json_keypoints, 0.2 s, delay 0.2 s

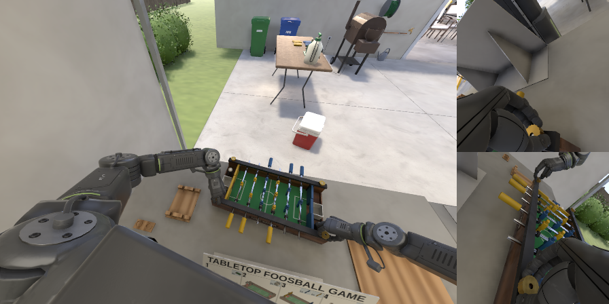R 399 -258 100, 0 0 -100, 30 95 0, 18, tips 12 21 105, 20 50 105, 5 52 106, -9 36 47, -18 35 43. L 382 193 100, -1 0 -100, 77 64 0, 13, tips 17 -27 104, 19 -50 104, 5 -55 105, -8 -35 47, -18 -35 43. Base. Camera 126 31 746, 62 24 -75, 36 -93 0
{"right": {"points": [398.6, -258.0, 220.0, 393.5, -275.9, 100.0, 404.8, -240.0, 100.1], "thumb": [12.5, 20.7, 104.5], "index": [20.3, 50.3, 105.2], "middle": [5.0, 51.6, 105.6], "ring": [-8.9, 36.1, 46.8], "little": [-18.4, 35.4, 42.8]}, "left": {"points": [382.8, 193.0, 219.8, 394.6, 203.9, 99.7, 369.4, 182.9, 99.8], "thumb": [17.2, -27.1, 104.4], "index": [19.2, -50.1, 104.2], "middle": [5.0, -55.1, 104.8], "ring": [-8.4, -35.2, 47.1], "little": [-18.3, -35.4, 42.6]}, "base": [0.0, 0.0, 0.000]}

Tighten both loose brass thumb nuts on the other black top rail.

{"right": {"points": [399.2, -258.7, 220.0, 396.2, -269.5, 100.0, 403.1, -247.5, 100.1], "thumb": [12.9, 36.2, 100.3], "index": [19.3, 45.3, 103.7], "middle": [4.6, 43.0, 102.5], "ring": [-9.1, 36.3, 46.5], "little": [-18.1, 35.3, 42.8]}, "left": {"points": [383.3, 192.1, 220.2, 390.2, 198.7, 100.2, 374.9, 185.8, 100.2], "thumb": [8.1, -39.4, 100.1], "index": [19.2, -47.0, 103.4], "middle": [4.7, -49.3, 102.6], "ring": [-8.8, -34.7, 47.6], "little": [-18.0, -35.4, 42.6]}, "base": [0.0, 0.2, 0.001]}
